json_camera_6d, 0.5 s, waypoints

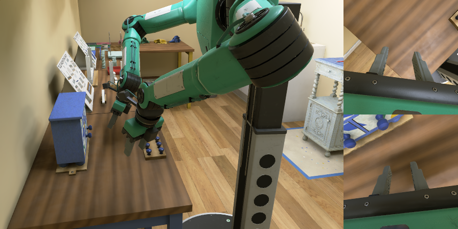R -262 40 1305, -44 83 34, 6 -35 94, 36. L -110 101 897, -32 72 62, 68 -27 68, 46. Base. Camera 625, 1 -92 -39
{"right": {"position": [-0.262, 0.040, 1.305], "rotation": [-0.894, -0.437, -0.104, 0.060, -0.346, 0.936], "gripper": 0.036}, "left": {"position": [-0.110, 0.101, 0.897], "rotation": [-0.656, -0.637, 0.405, 0.684, -0.275, 0.676], "gripper": 0.046}, "base": [0.000, 0.000, 0.000]}

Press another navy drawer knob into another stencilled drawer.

{"right": {"position": [-0.201, 0.034, 1.310], "rotation": [-0.938, -0.076, 0.337, 0.343, -0.327, 0.881], "gripper": 0.036}, "left": {"position": [-0.110, 0.101, 0.897], "rotation": [-0.656, -0.637, 0.405, 0.684, -0.274, 0.676], "gripper": 0.046}, "base": [0.000, 0.000, 0.000]}
